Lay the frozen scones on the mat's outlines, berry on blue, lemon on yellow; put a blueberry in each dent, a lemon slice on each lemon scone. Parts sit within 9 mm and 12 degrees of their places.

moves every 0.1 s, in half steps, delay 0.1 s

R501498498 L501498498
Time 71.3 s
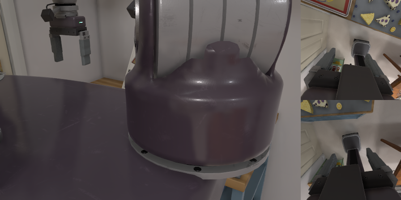C522 R506543387500600499590500457094e507434340 L439547446500600500590500457094e431442396

B500501498
B500504492
B501508484
B501512475
B502516467
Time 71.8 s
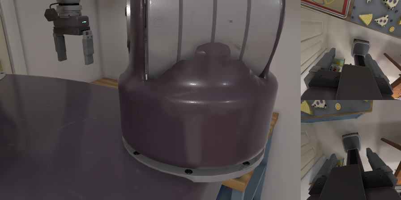C522 R507543387500600499588500452094e506434339 L443547448500600500588500452094e432443399

B502519460
B503522453
L499498497 B503525447
B503528441
B504531435
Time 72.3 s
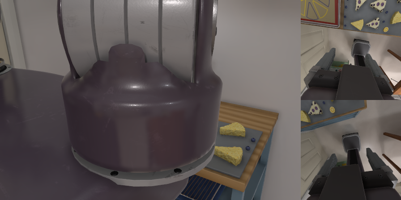C522 R510543384500600499577500437094e499434338 L458547457500600500577500437094e439443410

B505533431
B505535426
B505537423
R499500497 B506538421
B506538420
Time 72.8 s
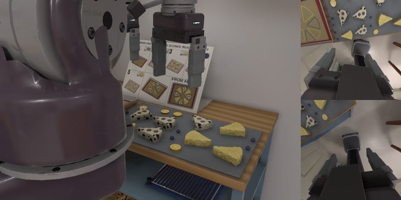C522 R512543379499600499556500417094e489434338 L483547464500600500556500417094e451443424

B506539418
B506538419
R499498497 B506538420
B505537422
B505536424
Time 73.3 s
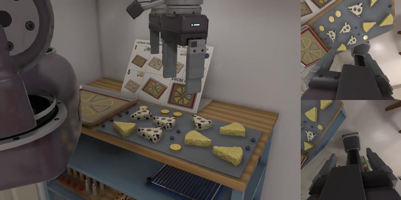C522 R513543374499600499528500404094e479434341 L512547463500600500528500404094e469443435

B505534429
B504532432
B504530437
B504528443
B503524449
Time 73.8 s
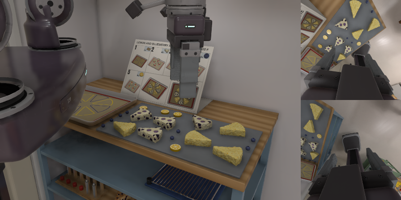C522 R513543369499600500503500400094e471434346 L534547456500600500503500400094e486443439

B502521456
B502518463
B502514471
B501510479
B500506487
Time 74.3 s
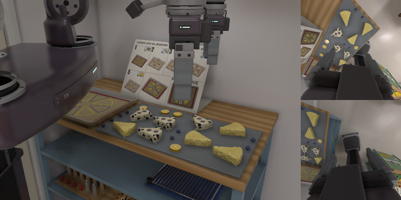C522 R512543367499600500490499401094e468434349 L544547450500600500490500400094e495442439

hold
hold
hold
hold
hold
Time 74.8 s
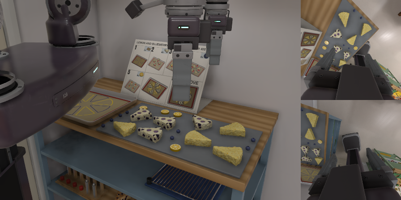C522 R512543366499600500489500401094e468434349 L545547449500600500489500401094e495443439

L489512510500500500490
L476528522
L464550534500498500500
L455568543
L448582548
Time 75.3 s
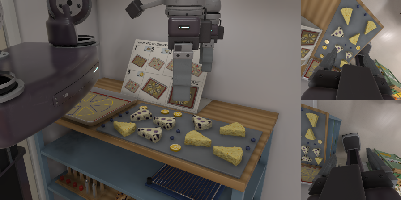C522 R512543366499600500489500401094e468434349 L538558456500600500490500400084e497446445

L444592548
L443596546501498498500
L442598543
L443600541503498499500
L445600536
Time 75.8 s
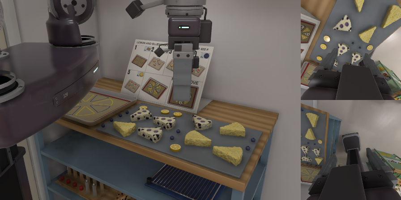C522 R512543366499600500489500401094e468434349 L524585469500600499491499400084e504462460

L450590530
L460574523
L471554515500498500500
L480534508
L490514502
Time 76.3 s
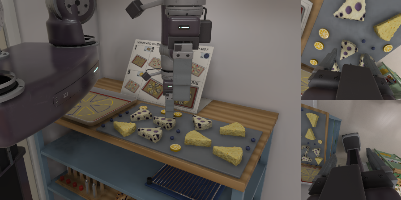C522 R512543366499600500489500401094e468434349 L514604476500600500493500400084e506478470

L496502498501500498500
hold
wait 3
L496496498
hold
hold
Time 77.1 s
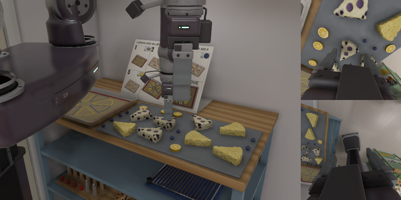C522 R512543366499600500489499401094e468434349 L514605476500600500493500400084e506478470

hold
L495522497
L494544499500502500500
L496544500
L498534499
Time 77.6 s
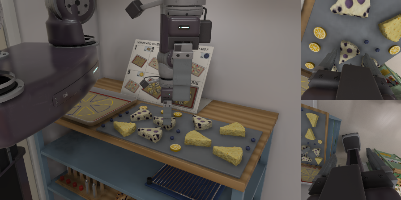C522 R512543366499600500489500401094e468434349 L514612476500600500492500400084e508486472

L497522496
L497510496
hold
L498498499
L498498499500500500473
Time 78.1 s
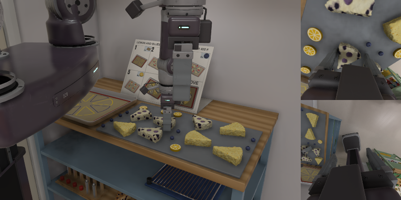C522 R512543366499600500489500401094e468434349 L513615475500600500492500400084e508489472

hold
hold
hold
L498496499
L498482499
L499466497
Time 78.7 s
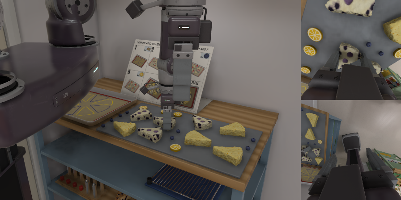C522 R512543366499600500489499401094e468434349 L513615476500600500492500400066e508488472

L499454497
L498450499
L498468499
hold
L498498499
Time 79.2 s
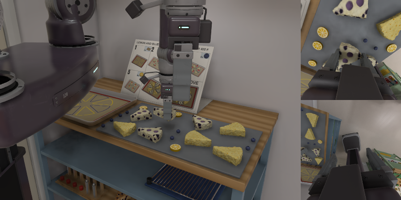C522 R512543366499600500489500401094e468434349 L513606475500600500492500400066e506479471

hold
L497496501501498498500
L491494518501492498500
L485492541500486500500
L474492569500476500500
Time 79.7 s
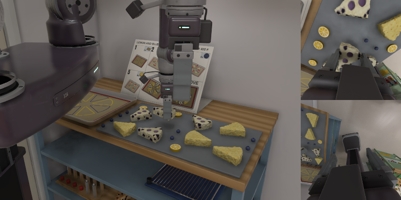C522 R512543366499600500489500401094e468434349 L513605479500600500496500400066e504479474

L463490591500466500500
L450488605500460500500
L440488611502460501500
L430490609502460501500
L423490605502458501500
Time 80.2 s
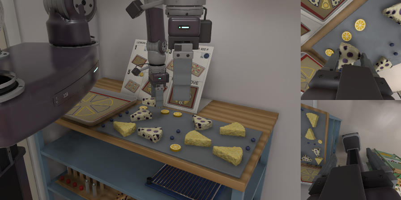C522 R512543367499600500489500401094e468434349 L501603506500600499529499404066e486479491

L417492600502458501500
L411494597502458501500
L404496589502456501500
L400496585502456501500
L395498581502454501500
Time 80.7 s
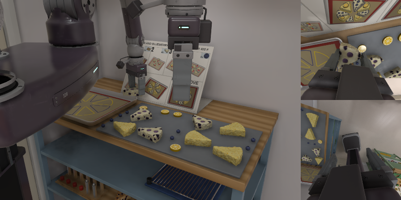C522 R512543366499600500489500401094e468434349 L477602533501600499565499424066e465483503

L392502573501452503500
L388504566503448504500
L389506556503448504500
L401508541502452501500
L416506531502458501500
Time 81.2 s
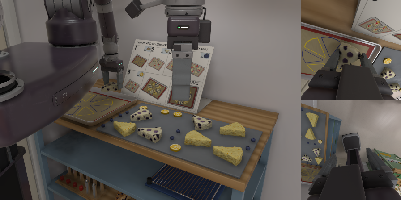C522 R512543366499600500489500401094e468434349 L447603551501600500592499461066e445493508

L442504519501468503500
L464502510501480503500
hold
L496498500
hold
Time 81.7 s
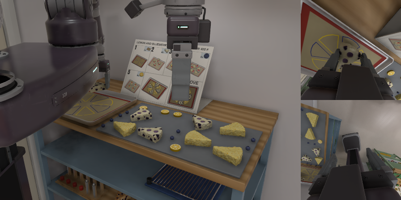C522 R512543366499600500489500401094e468434349 L436605555500600500598500481066e440496509

hold
L501498498500498500500
hold
L500510500
L498534504
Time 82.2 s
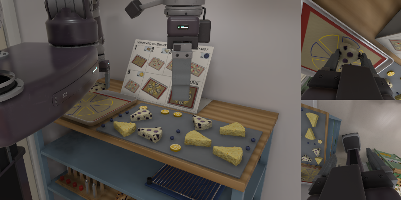C522 R512543366499600500489500401094e468434349 L436605556500600500598500482066e440497509

L500546504
L499542502
L500530500
L499516497
L501506498501502498514
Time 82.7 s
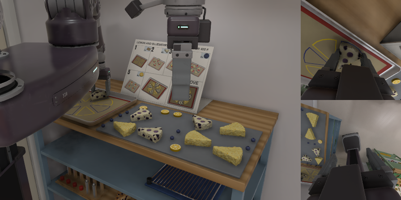C522 R512543367499600500489499401094e468434349 L436616557500600500598500482066e440508509

L499500497500502500511
hold
L501500498
hold
hold
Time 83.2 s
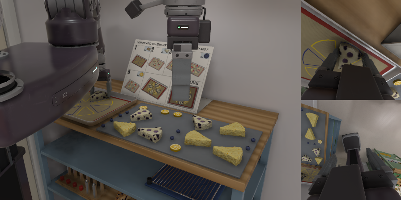C522 R512543366499600500489499401094e468434349 L436617557500600500598500481077e440509509

hold
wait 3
L501498498
hold
hold
L501476498
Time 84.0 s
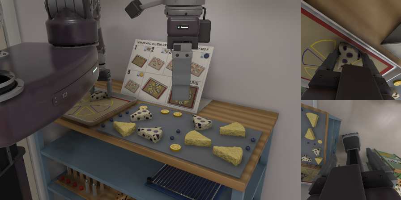C522 R512543366499600500489499401094e468434349 L436617557500600500598500481077e440509509

L504454495
L526448479500498500500
L549450462500496500500
L577464441500496500500
L597480427498496499500
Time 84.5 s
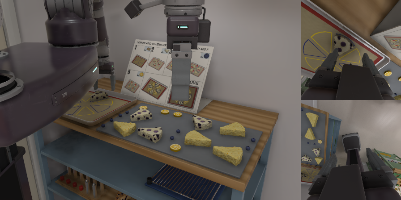C522 R512543366499600500489499401094e468434349 L446605549500600501599500483077e446491508

L606488422498496499500
L606490422498494499507
L604490421498494499500
Re500502500 L603492423498496499500e581474479
L604494421498496499500
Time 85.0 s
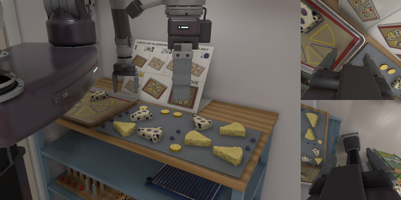C522 R512543366499600500489499401094e468434349 L475603528500600501599500488084e468481502

L605496419498494499500
L606496422499494497500
L607498420499494497500
L604500421
L604504421500496500500
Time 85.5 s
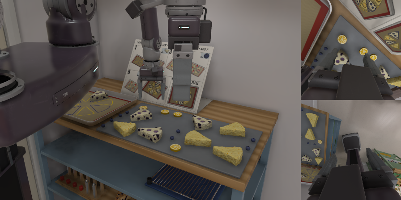C522 R512543366499600500489499401094e468434349 L504602507500600501600500493084e491479489

L606504422498494499500
L606504422499494497500
L606506422499496497500
L603508423499496497500
L594506429499496497500
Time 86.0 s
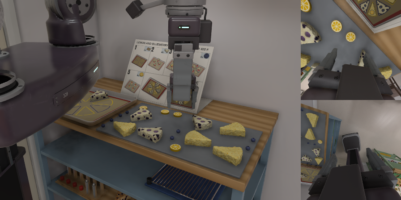C522 R512543366499600500489499401094e468434349 L534604486499600501600501498084e510483470

L578506440499496497500
L556504456
L536502471498498499500
L519500484
hold
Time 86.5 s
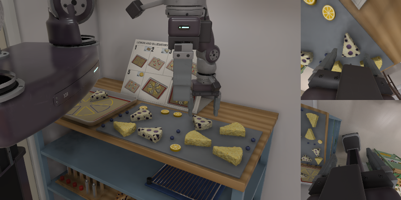C522 R512543366499600500489499401094e468434349 L547606475499600500600501501084e516488461

hold
L498496499501500498500
hold
hold
hold
hold
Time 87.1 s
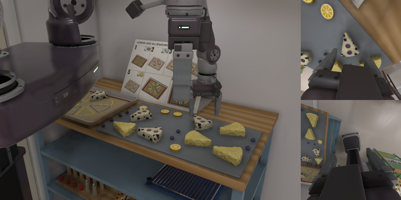C522 R512543366499600500489500401094e468434349 L548606475500600500600500500084e516488461

hold
L496498500
hold
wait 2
L501520498500502500500
L501540498500504500500
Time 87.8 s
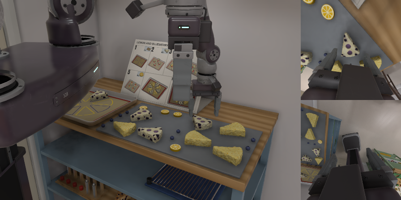C522 R512543366499600500489500401094e468434349 L547608476500600500600500500084e517489462

L501540498
L501528498
L498518499
L496508498
L496502498
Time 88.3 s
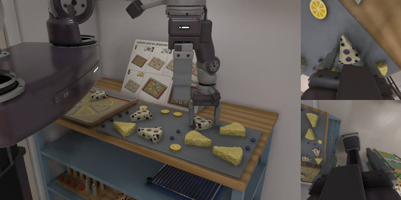C522 R512543366499600500489500401094e468434349 L548615476500600500600500499084e518497462

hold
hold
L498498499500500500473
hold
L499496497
